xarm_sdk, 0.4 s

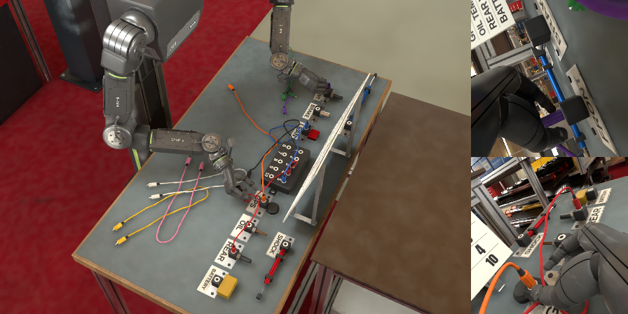R 491 -254 53, 90 17 -41, 17 -99 -4, 11, tips 13 22 104, 13 56 105, 5 36 62, -8 34 55, -18 33 50. L 525 297 41, 69 60 -41, -66 75 -1, 11, tips 13 -23 105, 13 -56 105, 6 -37 60, -8 -34 54, -18 -33 49. Base. Camera 902 -1080 1381, -31 54 -78, 89 46 -3
right.set_servo_cartesian([491.4, -254.2, 53.0, -175.0, -66.0, 5.1])
right.set_gripper_position(118)
right.move_thumb(12.9, 22.5, 104.3)
right.move_index(13.0, 56.1, 105.2)
right.move_middle(5.4, 36.4, 62.3)
right.move_ring(-7.9, 33.5, 55.3)
right.move_little(-17.8, 32.8, 50.1)
left.set_servo_cartesian([525.0, 297.2, 41.0, -179.1, 65.9, -137.7])
left.set_gripper_position(118)
left.move_thumb(12.7, -22.7, 104.6)
left.move_index(13.1, -56.1, 105.4)
left.move_middle(5.7, -36.9, 60.3)
left.move_ring(-8.0, -33.8, 54.3)
left.move_little(-17.7, -32.9, 48.9)
base.move(0.0, 0.0, 0.0)

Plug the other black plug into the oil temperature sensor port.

right.set_servo_cartesian([491.5, -254.6, 52.7, -175.1, -66.0, 5.1])
right.set_gripper_position(125)
right.move_thumb(12.6, 23.1, 104.3)
right.move_index(12.7, 56.6, 104.8)
right.move_middle(5.4, 36.2, 61.9)
right.move_ring(-8.0, 34.3, 54.6)
right.move_little(-17.5, 32.8, 49.3)
left.set_servo_cartesian([505.5, 280.0, 53.1, -179.2, 65.9, -137.8])
left.set_gripper_position(137)
left.move_thumb(12.7, -21.7, 104.6)
left.move_index(13.1, -57.1, 105.4)
left.move_middle(5.7, -36.6, 61.9)
left.move_ring(-8.0, -34.2, 55.2)
left.move_little(-17.5, -32.9, 49.1)
base.move(-0.1, 0.1, 0.0)
